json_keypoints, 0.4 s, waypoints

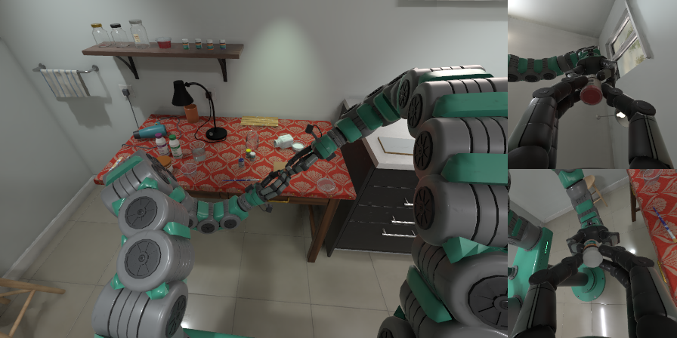R 559 -54 269, -27 74 -61, 92 2 -39, 18, tips 0 -19 145, 12 16 146, -12 15 146. L 551 -31 249, 27 -74 62, 96 13 -27, 16, tips 0 18 145, 12 -13 145, -12 -17 146. Camera 33 9 738, 74 8 -67, 11 -99 0
{"right": {"points": [592.0, -143.2, 343.0, 541.6, -54.7, 276.9, 576.8, -54.1, 261.9], "thumb": [0.0, -19.5, 145.3], "index": [11.5, 16.4, 145.7], "middle": [-11.5, 15.4, 145.7]}, "left": {"points": [518.1, 57.9, 175.1, 568.0, -28.2, 244.6, 533.3, -32.9, 254.2], "thumb": [0.0, 18.4, 144.9], "index": [11.5, -13.3, 145.1], "middle": [-11.5, -16.7, 146.4]}}

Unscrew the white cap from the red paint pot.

{"right": {"points": [589.6, -143.0, 344.8, 546.8, -54.0, 275.7, 567.7, -55.2, 265.1], "thumb": [0.0, 9.6, 131.2], "index": [11.5, -4.4, 136.6], "middle": [-11.5, -5.1, 136.1]}, "left": {"points": [516.8, 58.5, 175.7, 559.4, -28.6, 247.2, 538.6, -31.3, 253.1], "thumb": [0.0, -11.4, 129.0], "index": [11.5, 2.6, 138.3], "middle": [-11.5, 4.2, 137.2]}}
